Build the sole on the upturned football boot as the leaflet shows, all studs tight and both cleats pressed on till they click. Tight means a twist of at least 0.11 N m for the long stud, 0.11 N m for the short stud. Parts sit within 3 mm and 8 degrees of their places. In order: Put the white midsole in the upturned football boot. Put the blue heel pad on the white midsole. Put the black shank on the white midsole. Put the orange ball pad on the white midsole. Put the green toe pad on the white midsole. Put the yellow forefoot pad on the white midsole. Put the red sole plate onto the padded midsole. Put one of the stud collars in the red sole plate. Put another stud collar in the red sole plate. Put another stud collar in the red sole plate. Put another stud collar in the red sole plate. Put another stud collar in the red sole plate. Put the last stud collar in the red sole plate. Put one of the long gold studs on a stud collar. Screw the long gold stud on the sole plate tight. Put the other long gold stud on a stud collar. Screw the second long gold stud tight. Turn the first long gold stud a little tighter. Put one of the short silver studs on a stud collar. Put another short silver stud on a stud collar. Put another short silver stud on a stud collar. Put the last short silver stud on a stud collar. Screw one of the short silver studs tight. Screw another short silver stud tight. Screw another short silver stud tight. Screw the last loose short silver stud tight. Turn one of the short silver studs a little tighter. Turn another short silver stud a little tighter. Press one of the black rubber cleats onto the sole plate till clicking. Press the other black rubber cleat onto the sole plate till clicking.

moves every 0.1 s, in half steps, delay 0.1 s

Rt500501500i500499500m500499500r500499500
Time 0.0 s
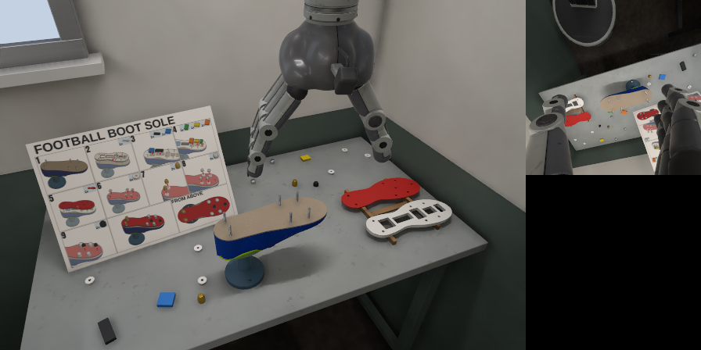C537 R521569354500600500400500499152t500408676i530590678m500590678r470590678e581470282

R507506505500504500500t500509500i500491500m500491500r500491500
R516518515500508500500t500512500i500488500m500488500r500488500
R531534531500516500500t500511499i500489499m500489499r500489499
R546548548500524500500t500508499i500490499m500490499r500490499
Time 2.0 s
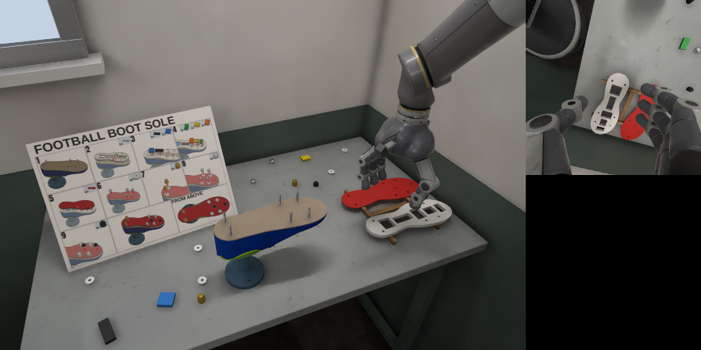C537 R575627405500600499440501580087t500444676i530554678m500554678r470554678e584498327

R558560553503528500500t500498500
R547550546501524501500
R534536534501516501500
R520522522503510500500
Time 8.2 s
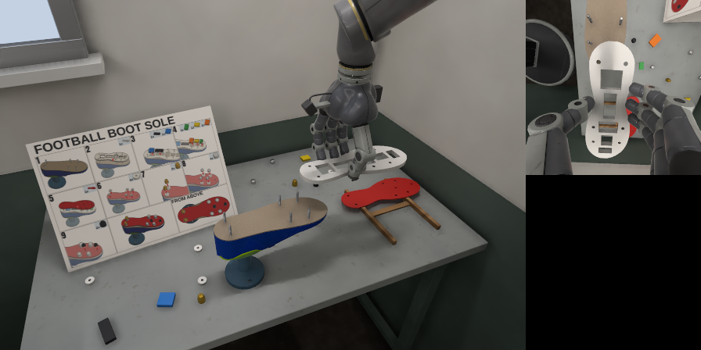C537 R540605402500600500464500593052t500456675i530534678m500531678r470539678e569493318

R397504475
R395506473
R394510469
R397516469
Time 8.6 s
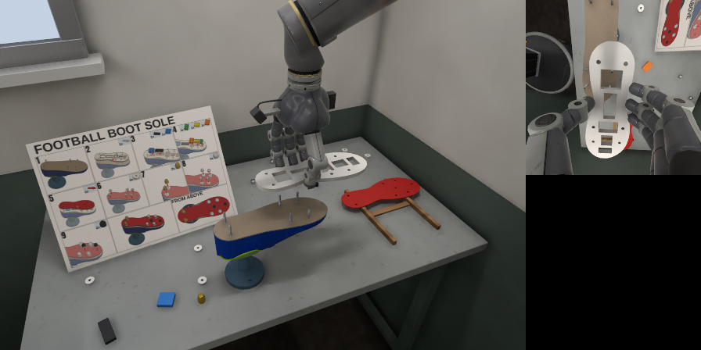C537 R517606396501600500464500593052t500456675i530534678m500531678r470539678e559496316

R397520472
R406520477
R420520480
R440516487
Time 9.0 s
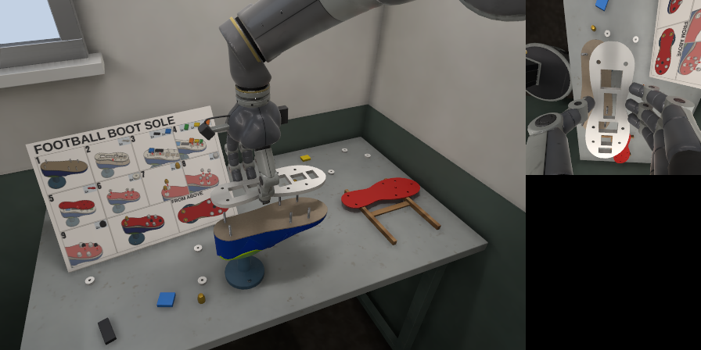C537 R497610391501600500464501593052t500456675i530534678m500531678r470539678e548503316

R462512491
R480506496
R493502498
hold
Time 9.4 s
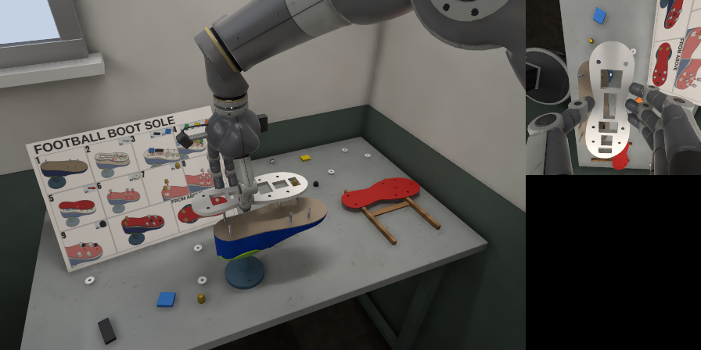C537 R487613389501600500464500593052t500456675i530534678m500531678r470539678e543508316

hold
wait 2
R513500491
R529500482
R543498472
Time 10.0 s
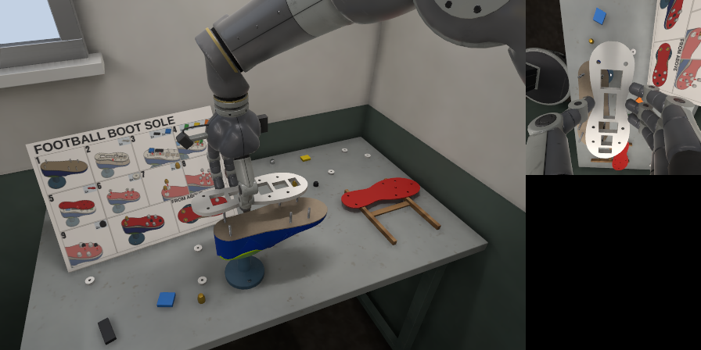C537 R488613388500600500464500593052t500456675i530534678m500531678r470539678e544506315

R548500470
R535506476
R515510487
R503508494
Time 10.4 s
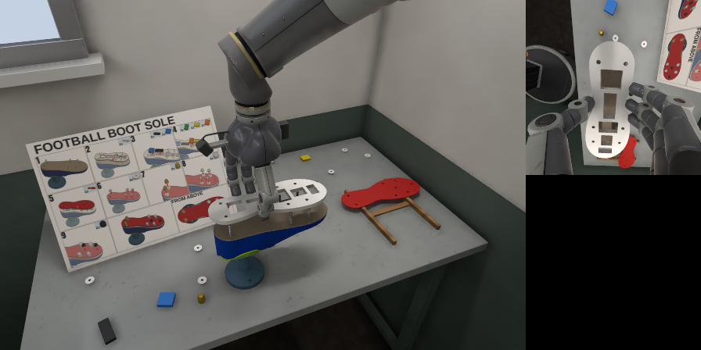C537 R497614383500600500464500593052t500456675i530534678m500531678r470539678e549499311

R501502499500500497500
hold
hold
R500502500
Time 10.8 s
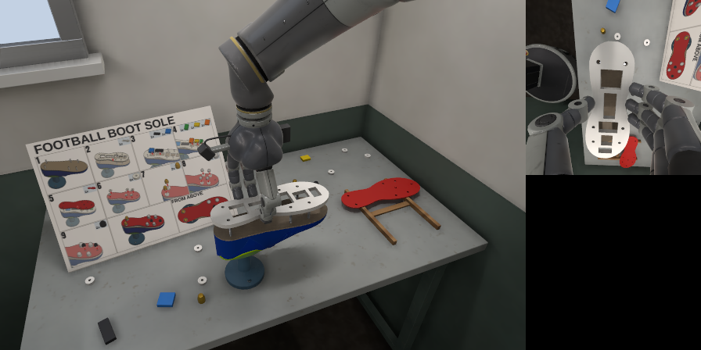C537 R498615382501600500464500593052t500456675i530534678m500531678r470539678e548499311

R500504500
R500508500
R500510500
R503510500
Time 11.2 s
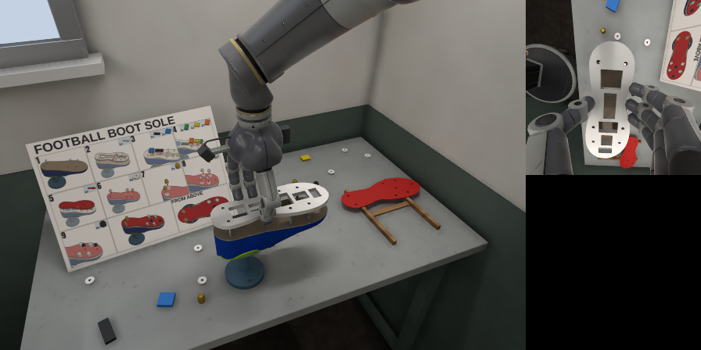C537 R498616382501600500464500593052t500456675i530534678m500531678r470539678e548499311

R500500500
R500498500
hold
hold
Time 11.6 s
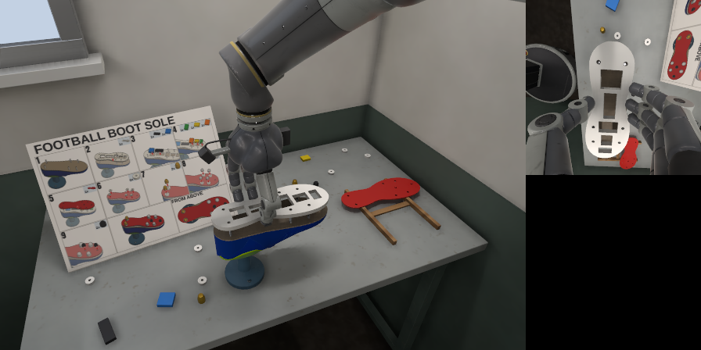C537 R498616382501600500464500593052t500456675i530534678m500531678r470539678e548499312

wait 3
R500500500
hold
R500502500
R499502499
hold
R500504497
hold
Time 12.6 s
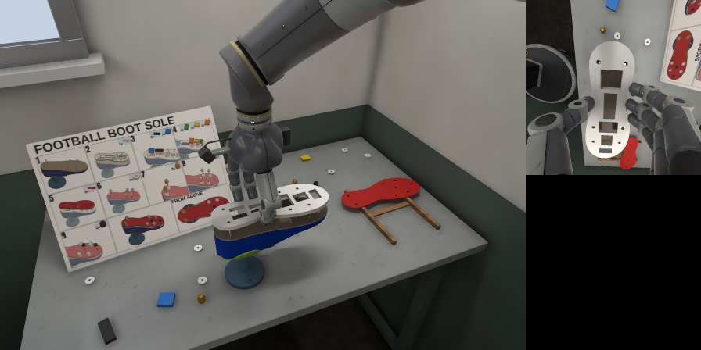C537 R498616382501600500464500593052t500456675i530534678m500531678r470539678e548499312

hold
R501504499
R501508499
R500510500
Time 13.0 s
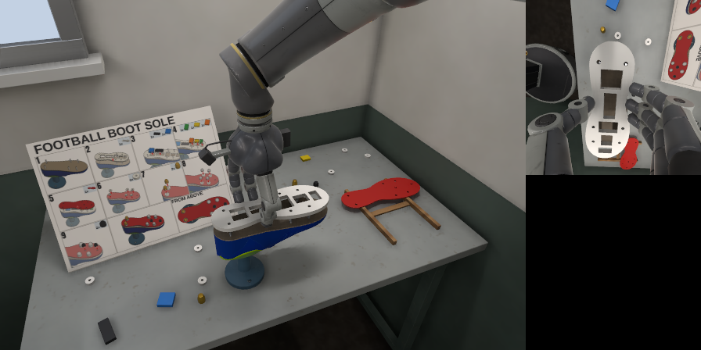C537 R498617382501600500464500593052t500456675i530534678m500531678r470539678e548499312

R500510500r500486496
R500510500
R500510500
R500510500
